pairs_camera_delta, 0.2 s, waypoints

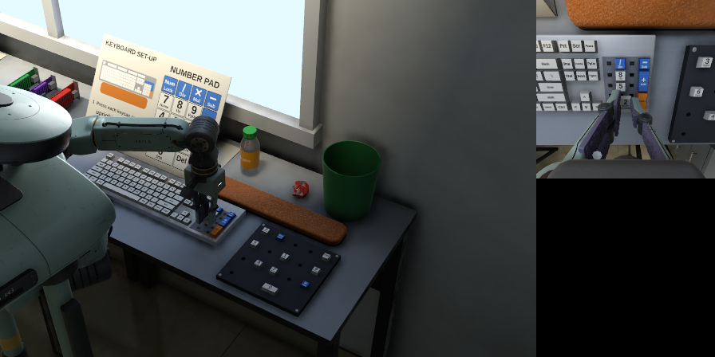R -149 90 1909, -1 76 65, 85 34 -39, 15. Base. Camera 2169, 1 -76 -65

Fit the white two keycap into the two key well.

position x=-4 y=+3 z=+8 rotation rx=+0.2 ry=-0.2 rz=+0.2 grip=-3 | base forward=+0 left=+0 turn_left=+0.0
